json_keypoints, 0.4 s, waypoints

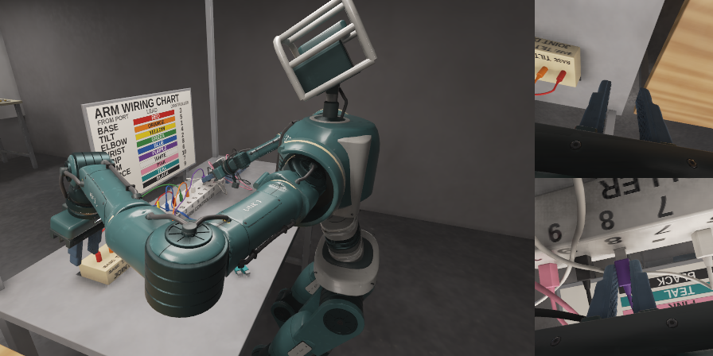R 584 -297 81, 85 1 -53, -1 100 0, 15. L 446 410 213, 34 0 -94, 0 100 0, 30. Base. Camera -63 753 598, 30 -87 -39, -94 -33 3
{"right": {"points": [482.5, -297.2, 145.2, 584.2, -314.0, 81.4, 583.9, -279.1, 81.3]}, "left": {"points": [405.0, 410.6, 325.6, 445.6, 435.0, 212.6, 445.6, 385.4, 212.7]}, "base": [0.0, 0.0, 0.000]}

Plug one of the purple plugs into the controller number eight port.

{"right": {"points": [486.7, -298.2, 137.0, 588.3, -307.7, 73.2, 588.1, -287.5, 73.1]}, "base": [0.0, -0.1, 0.000]}
